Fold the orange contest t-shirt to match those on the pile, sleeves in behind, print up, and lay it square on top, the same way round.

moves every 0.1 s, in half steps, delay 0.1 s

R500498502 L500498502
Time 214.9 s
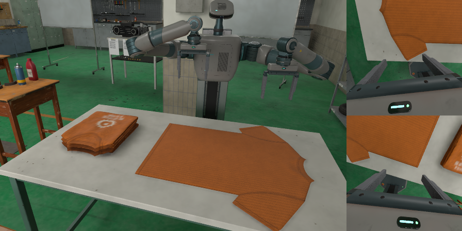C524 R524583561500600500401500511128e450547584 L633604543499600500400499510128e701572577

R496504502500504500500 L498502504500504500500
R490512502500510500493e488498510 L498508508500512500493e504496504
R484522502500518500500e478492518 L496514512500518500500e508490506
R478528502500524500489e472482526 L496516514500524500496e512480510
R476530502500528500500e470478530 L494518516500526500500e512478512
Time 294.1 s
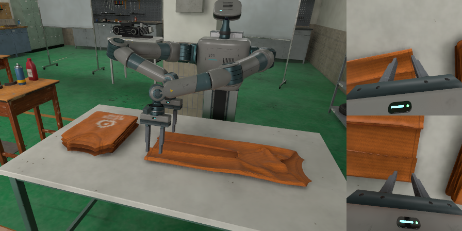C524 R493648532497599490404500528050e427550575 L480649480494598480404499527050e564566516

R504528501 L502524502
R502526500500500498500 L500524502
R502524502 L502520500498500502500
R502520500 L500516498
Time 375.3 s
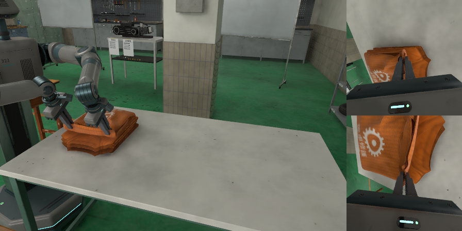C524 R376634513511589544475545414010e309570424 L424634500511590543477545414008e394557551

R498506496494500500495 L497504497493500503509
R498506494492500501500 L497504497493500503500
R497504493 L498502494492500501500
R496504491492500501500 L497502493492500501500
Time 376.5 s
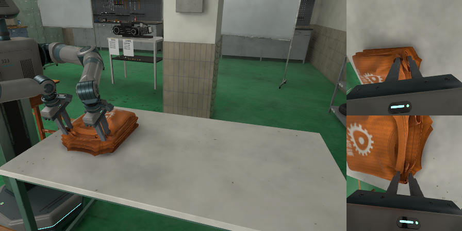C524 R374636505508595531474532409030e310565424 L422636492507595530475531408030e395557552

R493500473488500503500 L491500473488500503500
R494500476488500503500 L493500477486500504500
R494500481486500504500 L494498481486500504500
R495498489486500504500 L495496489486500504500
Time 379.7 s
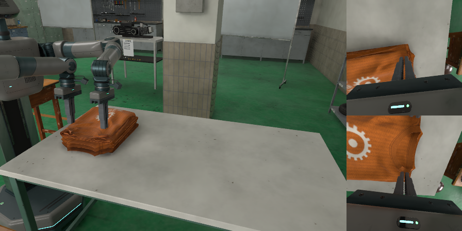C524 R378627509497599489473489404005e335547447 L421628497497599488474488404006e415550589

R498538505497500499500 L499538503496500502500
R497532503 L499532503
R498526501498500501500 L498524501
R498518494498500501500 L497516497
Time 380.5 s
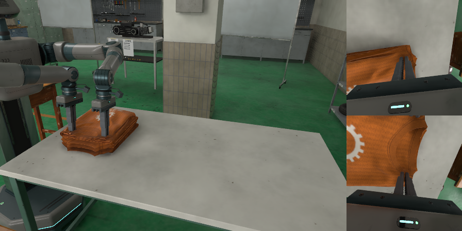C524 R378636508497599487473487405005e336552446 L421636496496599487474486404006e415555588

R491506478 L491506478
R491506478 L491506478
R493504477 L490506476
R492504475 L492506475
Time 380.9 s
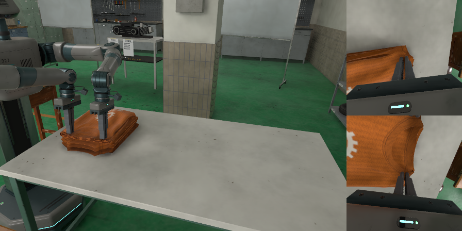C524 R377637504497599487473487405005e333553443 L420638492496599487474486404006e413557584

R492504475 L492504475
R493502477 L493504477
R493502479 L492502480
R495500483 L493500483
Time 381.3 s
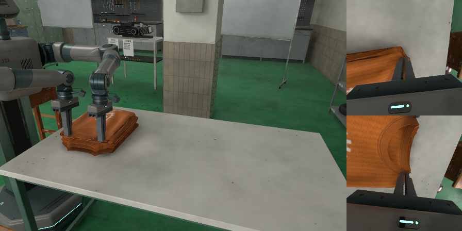C524 R376638500497599488473487405005e330553441 L419639488496599487474486404007e412558580

R496496486502500499500 L495496489502500499500
R497488493504500498500 L495488493504500498500
R498478496506500498500 L496476495506500498500e487480475
R497464499507500497500 L497462497506500498500
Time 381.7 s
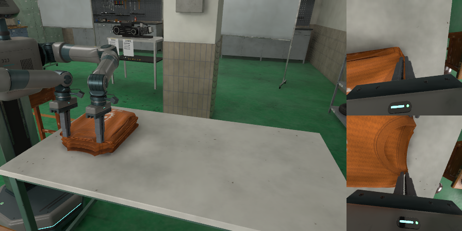C524 R375637497497599489473489404005e328553438 L418638486496599488474488404006e410557577

R498452501508500499500 L497452499507500497500
R499442503508500499500e483470490 L498444501507500497500
R499436503508500499500 L496438502507500497500
R501444502 L499444503
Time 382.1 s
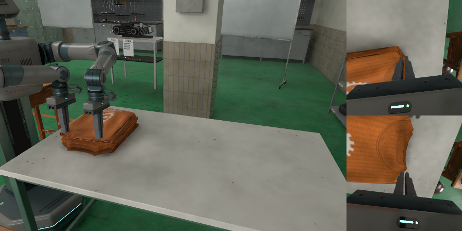C524 R375630497499600493473493404005e325548436 L418631485498600492474492404006e409551574

R499462503 L499462503504500498500
hold
hold
hold
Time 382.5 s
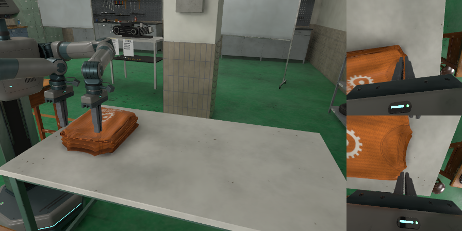C524 R375624497499600495473495404005e323546436 L418625485499600494474494404006e408548573

hold
R497498503 L500496522
R494498507 L504494542500500500505
R496500510 L510492561
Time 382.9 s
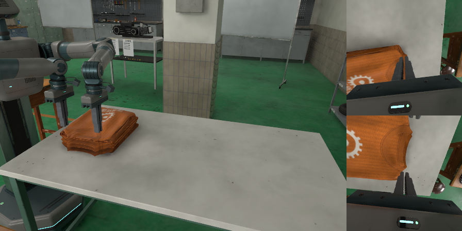C524 R375624497499600495473495404005e324546436 L418625487499600495474494404006e409548575

R495500515 L512490571502500499509
R495500515 L512490575e524488562
R495498515 L511490578503500501504e522486562
R495498515 L510490580
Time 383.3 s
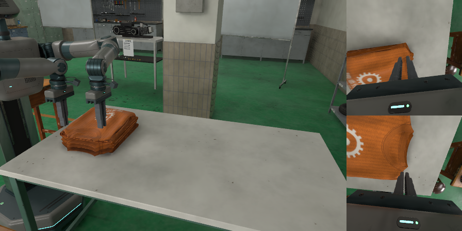C524 R374624499499600495473495404005e324546436 L420623498499600495474495404019e413546587

R495498515 L511490582503500501504
R495500515 L512490586
R495500515 L512492586502500499505
R494498516 L511492584
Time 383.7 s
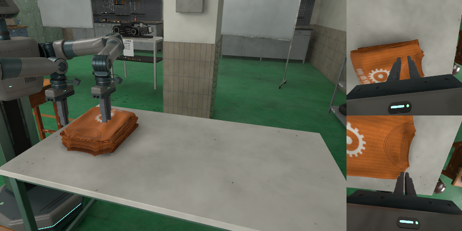C524 R374624501499600495473495404005e326546438 L422622511499600496474496404029e417544600

R494498516 L512492582503500501505e510492565
R495498515 L512492580
R496500512 L512492575504500500506
R496500512 L510494572
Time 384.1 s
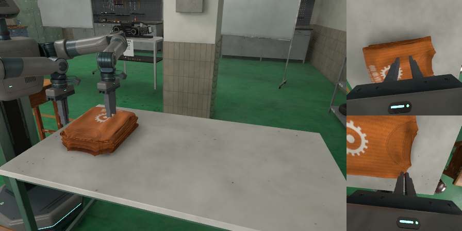C524 R373624504499600495473495404005e327546439 L425621525499600496474496404040e418542612

R496500510 L513496566504500498505
R496500510 L510498561
R495500509 L508498555502500499506
R494500507 L507498547503500501500
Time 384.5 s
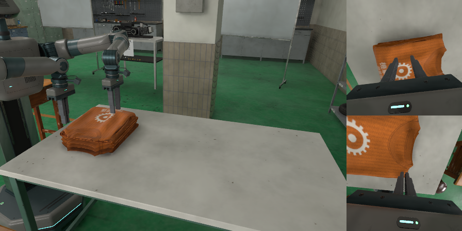C524 R373624506499600495473495404005e328546439 L427621536500600498474498403051e419542622

L505500539
R494500502 L504506531
R494502502 L502514525502500499500
R494506502 L501522519
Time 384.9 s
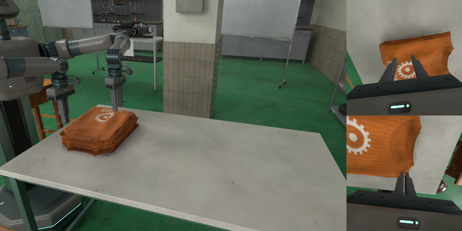C524 R373625506499600495473495404005e328546440 L428621542499600499474499403050e419543626

R496508500 L499526513e502510499
R496512500 L499526507
R496514500 L497524503
R496516500 L497522499
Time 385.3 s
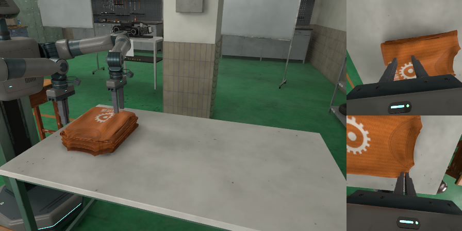C524 R372626506499600495473495404005e328547439 L428626544500600499474499403050e419545628

R496516500 L497522499
R496516500 L497522499
R496518500 L497520499
R496518500 L497518499
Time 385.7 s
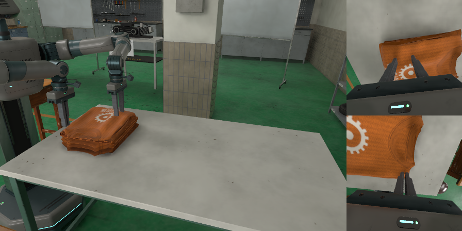C524 R372629506499600495473495404005e328549439 L428630544500600499474499403050e419547627

R495518498 L497516499
R497518497 L498516501
R497518497 L498514501
R497518497 L500512500
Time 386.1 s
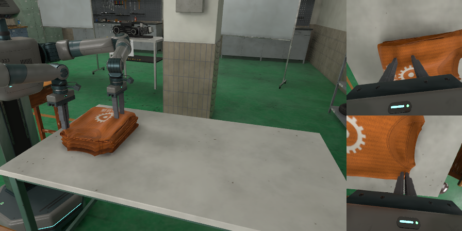C524 R371633506499600495473495404005e328551439 L428633544500600499474499403050e420549627

R497516497 L499510498
R497516497 L497510499
R497514497 L498508501
R497514497 L498508501
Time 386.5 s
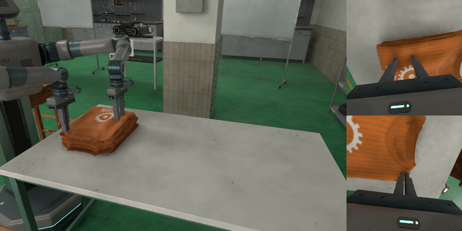C524 R371636506499600495473495404005e328554439 L428635544500600499474499403050e420550627

R497510497 L499504503
R497502499 L498498501
R497490499e501490502 L498488501
R498478501 L497478499
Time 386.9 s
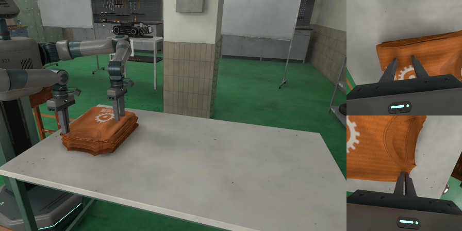C524 R371637505499600495473495404005e328554438 L428636544500600499474499403050e420550627

R498470501 L497470499
R498464501 L497464499
R498460501 L497460499
R497458499 L497456499
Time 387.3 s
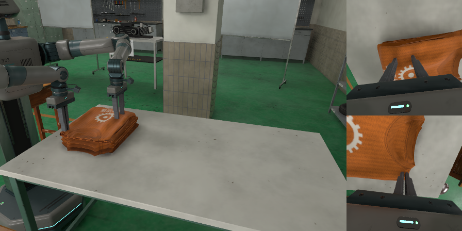C524 R371633505499600495473495404005e328550438 L428631544500600499474499403050e419547627

R498458501 L496456500
R498458501 L496456502
R496460500 L498456501e496476495
R497462499 L498460501
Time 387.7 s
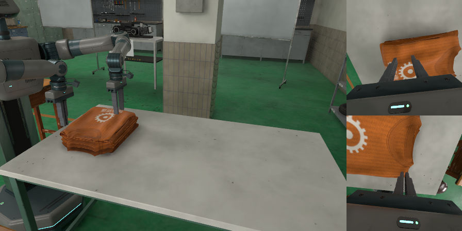C524 R371626505499600495473495404005e327546438 L428624544500600499474499403050e419544628

R497464499 L497464499
R498470501 L498468501
R498476501 L498472501
R498484501 L496482502
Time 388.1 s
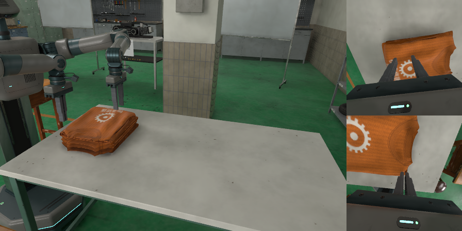C524 R371620505499600495473495404005e326543438 L428619544500600499474499403050e418541628

hold
hold
hold
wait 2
R496498500 L497498499
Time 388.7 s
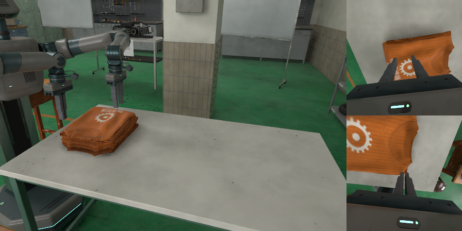C524 R371619505499600495473495404005e326543439 L428617544500600499474499403050e418540628

R495498498 L497498497
hold
hold
hold
hold
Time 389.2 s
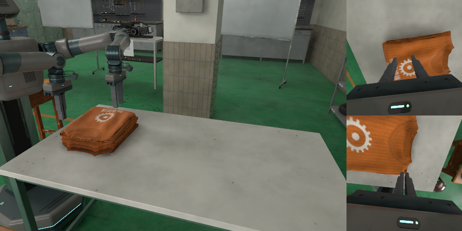C524 R371619505499600495473495404005e326543438 L428617544500600499474499403050e418540628

R497492497502500499508 L506490504500500500504
R493484494502500499517 L516484506500500500510
R489474489 L526476511
R486468488500502500511 L529472512500500500507
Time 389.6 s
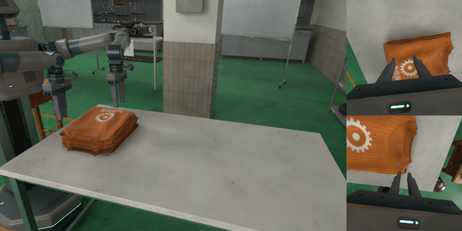C524 R370617504499600496473496404022e324542437 L430615544499600499474499403060e418540628

R485464485e481478491 L535468516
R485462485502502499513e475476487 L539464516500500500508
R484458483502502499500 L544462516
R484454483502502499514 L546460516502500499509
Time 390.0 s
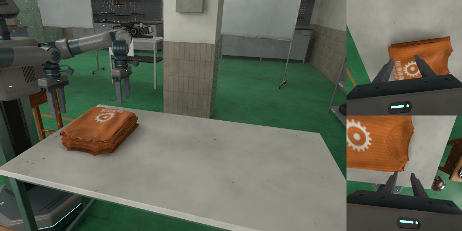C524 R368611501500600497472497404046e320538435 L437610547499600499474499403075e417538630

R481452480502504499500 L548458517
R481450480502504499514 L552458520501500497509
R478450479 L552456521e496482495
R479450481502502499514 L552454521499500498509
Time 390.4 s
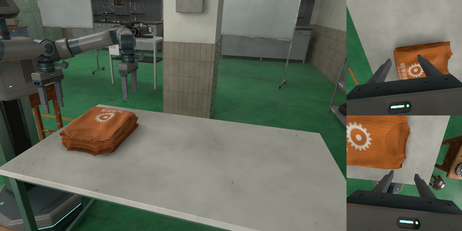C524 R366604498500600498470498405074e316535433 L445604550499600500474500403093e417537630

R480448482502502499500 L552452521
R480450482503502501513 L552454521500500500508
R480450482503502501500 L550454520
R482452482503504501511 L547456519500498500507
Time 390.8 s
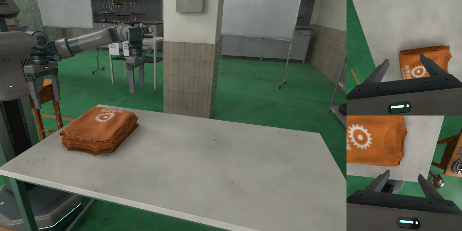C524 R362595495500600499469499405101e310531430 L455596554499600499474499404110e416534629

R482454482 L544458518
R482456482500502500509e473480492 L544462516501500497506
R483458485502502499500e476480495 L541466515501500497500
R484462487502502499507 L536470513501500497505
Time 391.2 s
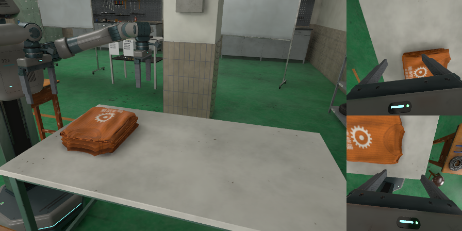C524 R360588492500600500467500405121e305527429 L463590556499600499474499403123e416532627

R486468488 L531472513
R489474489 L526476511
R493482494 L518484508
hold
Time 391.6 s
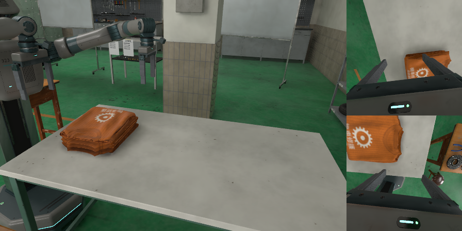C524 R358583490501600501467501406128e302525428 L468586558500600500474500403128e416531624

L501496502
hold
hold
hold
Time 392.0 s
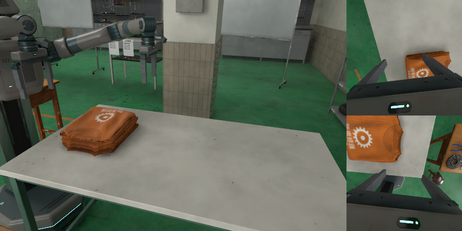C524 R358583490500600501467501406128e302525428 L468586558500600500474500403128e416531624

hold
hold
hold
hold
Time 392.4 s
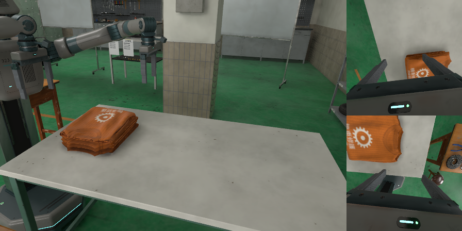C524 R358583490500600501467501406128e302525428 L468586558500600500474500403128e416531624

done
